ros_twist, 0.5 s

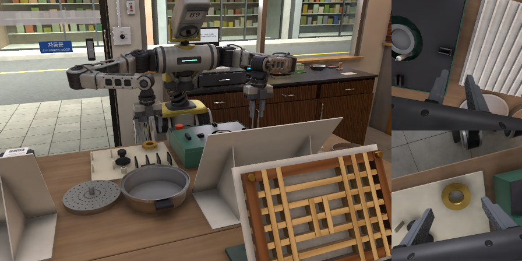R 304 -241 78, 0 0 -100, 1 100 0, 84. L 437 189 144, 1 -1 -100, 1 100 -1, 30. Base. Camera 1559 -443 564, -89 29 -36, 31 95 -1

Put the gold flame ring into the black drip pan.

right_twist: {linear: {x: -0.002, y: -0.001, z: -0.022}, angular: {x: 0.00, y: 0.00, z: 0.00}}
right_gripper: {position: 0.084}
left_twist: {linear: {x: 0.026, y: 0.156, z: 0.004}, angular: {x: 0.00, y: 0.00, z: 0.00}}
left_gripper: {position: 0.030}
cmd_vel: {linear: {x: 0.000, y: 0.000}, angular: {z: 0.000}}
